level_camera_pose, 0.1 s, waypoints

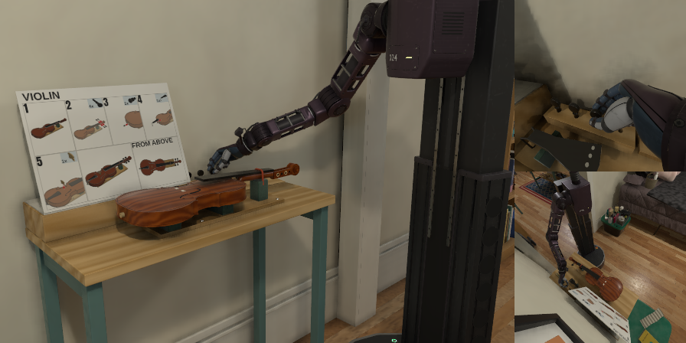R -148 383 1544, -55 74 -38, -61 -4 79, 11, tips 12 27 105, 20 51 105, 5 50 105, -9 34 55, -18 33 50. Base. Camera 1248, 0 24 97, 100 1 0
R463596636445574462439496579011t500500500i500500500m500500500r500500500l500500500 B500500500

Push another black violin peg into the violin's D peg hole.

R463596636445574462440497580000t500506500i500494500m500494500l501500499
